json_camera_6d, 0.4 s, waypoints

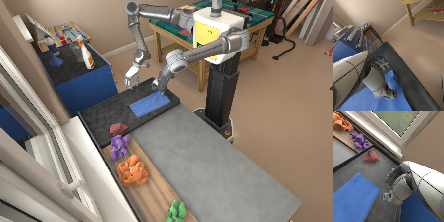R -239 -185 1429, 7 69 72, -80 47 -37, 30, tips 15 28 134, 25 74 135, 7 74 135, -11 74 132. L -55 -168 1601, 7 70 71, 58 56 -60, 73, tips 11 -6 134, 25 -95 135, 7 -95 135, -11 -96 131. Base. Camera 1061, -7 -69 -72
{"right": {"position": [-0.239, -0.185, 1.429], "rotation": [0.591, 0.551, -0.589, -0.804, 0.466, -0.371], "gripper": 0.030, "thumb": [0.015, 0.028, 0.134], "index": [0.025, 0.074, 0.135], "middle": [0.007, 0.074, 0.135], "ring": [-0.011, 0.074, 0.132]}, "left": {"position": [-0.055, -0.168, 1.601], "rotation": [0.813, -0.452, 0.366, 0.578, 0.556, -0.597], "gripper": 0.073, "thumb": [0.011, -0.006, 0.134], "index": [0.025, -0.095, 0.135], "middle": [0.007, -0.095, 0.135], "ring": [-0.011, -0.096, 0.131]}, "base": [0.000, 0.000, 0.000]}

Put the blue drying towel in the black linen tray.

{"right": {"position": [-0.238, -0.185, 1.428], "rotation": [0.591, 0.551, -0.589, -0.803, 0.466, -0.371], "gripper": 0.031, "thumb": [0.014, 0.027, 0.134], "index": [0.025, 0.074, 0.135], "middle": [0.007, 0.075, 0.135], "ring": [-0.011, 0.074, 0.132]}, "left": {"position": [-0.045, -0.160, 1.594], "rotation": [0.813, -0.452, 0.366, 0.578, 0.556, -0.597], "gripper": 0.073, "thumb": [0.012, -0.007, 0.134], "index": [0.025, -0.095, 0.135], "middle": [0.007, -0.095, 0.135], "ring": [-0.011, -0.096, 0.131]}, "base": [0.000, 0.000, 0.000]}
